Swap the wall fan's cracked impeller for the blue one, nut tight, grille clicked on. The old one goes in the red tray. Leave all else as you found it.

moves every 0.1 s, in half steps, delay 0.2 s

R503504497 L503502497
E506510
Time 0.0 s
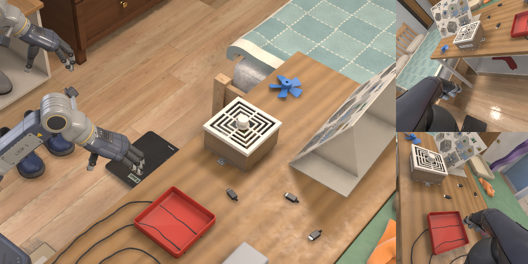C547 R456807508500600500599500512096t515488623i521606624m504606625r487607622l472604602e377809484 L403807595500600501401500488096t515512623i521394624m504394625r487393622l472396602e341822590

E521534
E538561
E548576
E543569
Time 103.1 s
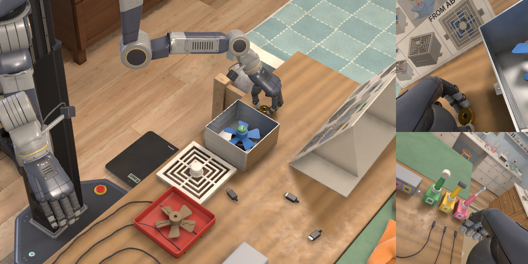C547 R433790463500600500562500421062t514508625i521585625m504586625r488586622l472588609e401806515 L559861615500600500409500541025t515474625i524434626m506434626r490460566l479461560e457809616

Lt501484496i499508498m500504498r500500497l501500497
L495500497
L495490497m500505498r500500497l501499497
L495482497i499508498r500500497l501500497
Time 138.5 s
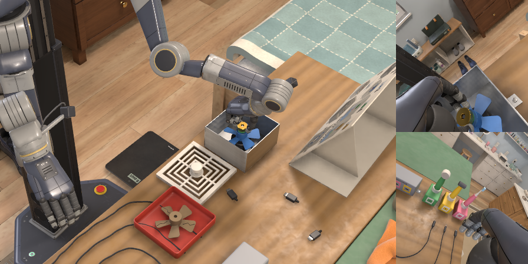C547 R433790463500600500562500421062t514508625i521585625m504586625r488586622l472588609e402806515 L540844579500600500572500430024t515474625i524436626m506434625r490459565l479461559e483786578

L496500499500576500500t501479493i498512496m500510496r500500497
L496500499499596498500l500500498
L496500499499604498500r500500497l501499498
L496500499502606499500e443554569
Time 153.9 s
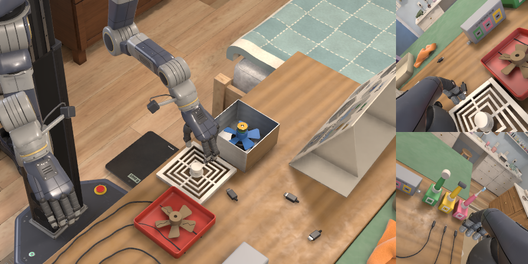C547 R433790463500600500561500421062t514508625i521585625m504586625r488586622l472588609e402806515 L507842550500600500424500565061t515491624i523415625m506416625r490460566l479461559e446809629

L496512495
hold
L495502497
hold
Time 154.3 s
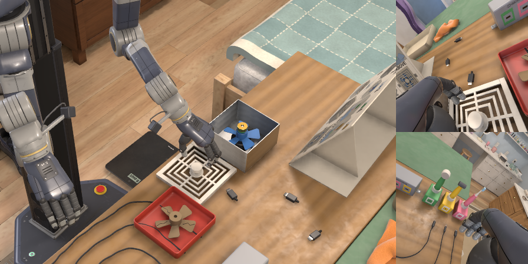C547 R433790463500600500562500421062t514508625i521585625m504586625r488586622l472588609e402806515 L507847549500600500408500539061t515491624i523415625m506416625r490460566l479461559e450810627

hold
hold
L494504493
hold
L496502495
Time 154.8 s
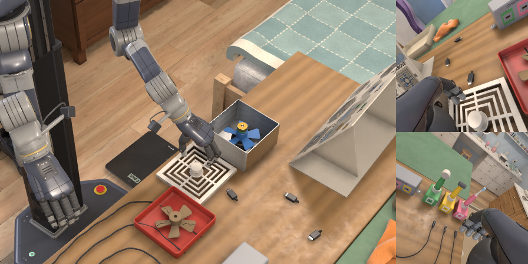C547 R433790463500600500562500421062t514508625i521585625m504586625r488586622l472588609e402806515 L507847549500600500408500539061t515491624i523415625m506416625r490460566l479461559e450810628

hold
hold
L496524495503500497500t500494500i500505500m500505500
L496546495505500494500
L494548495t500494500i500505500m500505500
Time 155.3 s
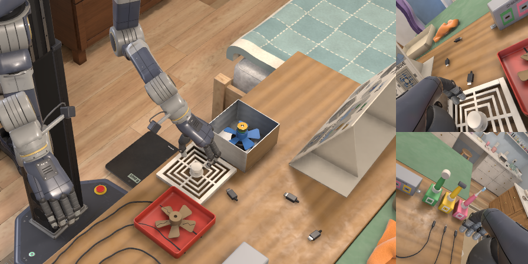C547 R433790463500600500562500421062t514508625i521585625m504586625r488586622l472588609e402806515 L507847549501600500408501539061t515491624i523416625m506416625r490460566l479461559e450810627

L495538497t500500501i500501500m500501500
L497522497t500494500i500503500m500502500r500500499
Lt500498500m500502500r501500500
Lt500492499i500504500m500504500r500500499
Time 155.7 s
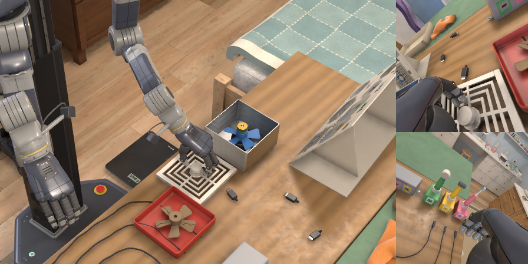C547 R433790463500600500562500421062t514508625i521585625m504586625r488586622l472588609e402806515 L507856549503600502408502539050t515486625i523421625m506421625r490460566l479461559e449809628

Lt500501500i500501500m500501500r500500501
Lt500498500i500503500m500503500r499500500
Lt500497500i500504500m500504500
Lt500496500
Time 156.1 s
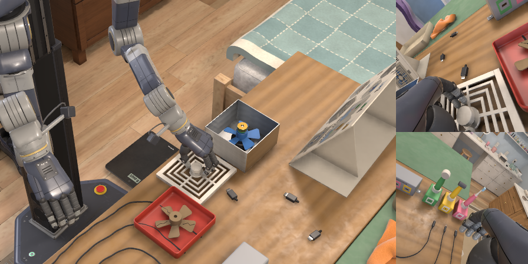C547 R433790463500600500562500421062t514508625i521585625m504586625r488586622l472588609e402806515 L507857549503600502408502539042t515481624i523424625m506424625r490460566l479461559e449809628

Lt500496500i500504500m500504500
Lt500497500i500504500m500504500
Lt500497500i500504500m500504500r501500500
Lt500496500i500504500m500504500
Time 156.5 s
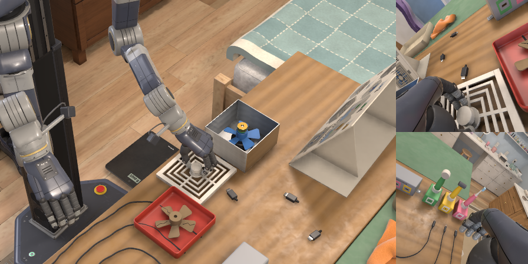C547 R433790463500600500562500421062t514508625i521585625m504586625r488586622l472588609e402806515 L507856549503600502408502539033t515477624i523429625m506429625r490460566l479461559e449809628

Lt500496500i501504500m500504500
Lt500501500i500499500m500504500
Li500499500m500504500
Lt500493498i499503499m500501499
Lt501484496i499508498m500504498r500500497l500500498
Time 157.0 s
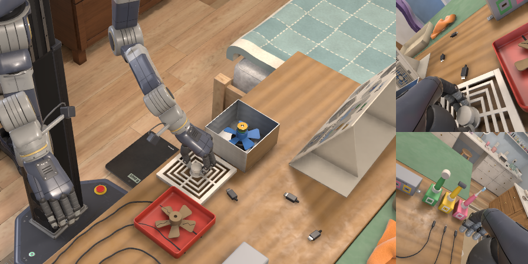C547 R433790463500600500562500421062t514508625i521585625m504586625r488586622l472588609e402806515 L507856549503600502408502539028t515476625i524432625m506434625r491460566l479461559e449809628

Lt501486497i499506499m500503499
L497494497501500502500t501486497i499507499m500505498r500500497l501500497
L497484497499500504500t502484496i499509498m500507497r500500497
L497480497497500505500t502483496i499510498m499508497l501500498
L497484497497500503500t502482495i499511497m499509497r499500497l500500498
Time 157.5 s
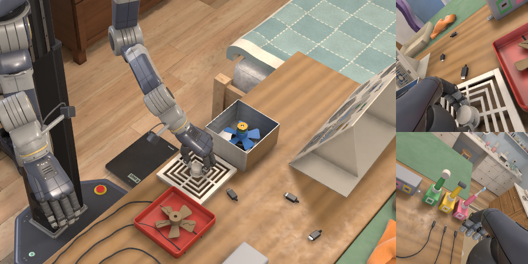C547 R433790463500600500562500421062t514508625i521585625m504586625r488586622l472588609e402806515 L507856549503600502408501539025t515473624i523432625m506434625r491460563l479461557e449809628

L496492495t502481495r499500497l500500498
L496498495t502478493i498513496m500510496l500500498
Lt502476492i498514496m500511496r500499497l500499498
Ll500499498
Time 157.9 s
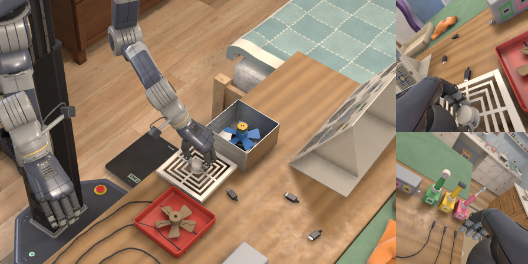C547 R433790463500600500562500421062t514508625i521585625m504586625r488586622l472588609e402806515 L507852549501600500408501539024t515473624i524433625m506435625r490460560l479460554e449809628

L496498495
L494476495r500499499l500499499
L495452497
L497440497
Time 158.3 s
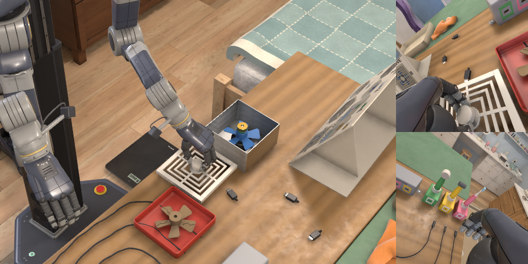C547 R433790463500600500562500421062t514508625i521585625m504586625r488586622l472588609e402806515 L507852549501600500408500539024t515473624i524433625m506435625r490459557l479459552e449809628

L497436497r500498499
L500436500
L510440507
L533460528
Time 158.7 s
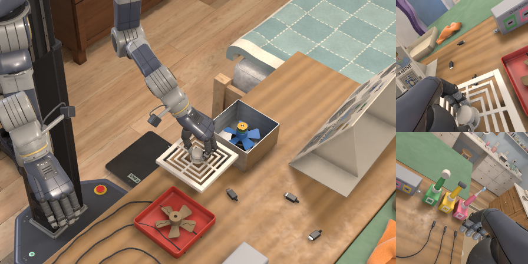C547 R433790463500600500562500421062t514508625i521585625m504586625r488586622l472588609e402806515 L507839549501600500408501539024t515473624i524433625m506435625r490458556l478459551e452810626

L554480549499502502500
L564494562
L569500565498502499500
L569502565498502499500
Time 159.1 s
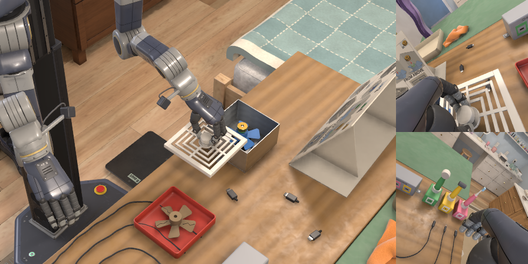C547 R433790463500600500562500421062t514508625i521585625m504586625r488586622l472588609e402806515 L515830556500600500408500540024t515473624i524433625m506435625r490457556l478459551e453810626

L569502565
L566506560
L556512550498502501500
L534520530
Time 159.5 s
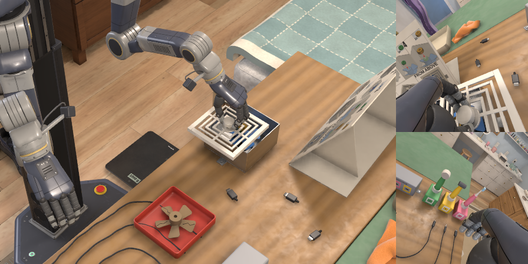C547 R433790463500600500562500421062t514508625i521585625m504586625r488586622l472588609e402806515 L531830571500600498409501541024t515473624i524433625m506435625r490457556l478459551e450810626

L512526511
L498518501
hold
L497502497
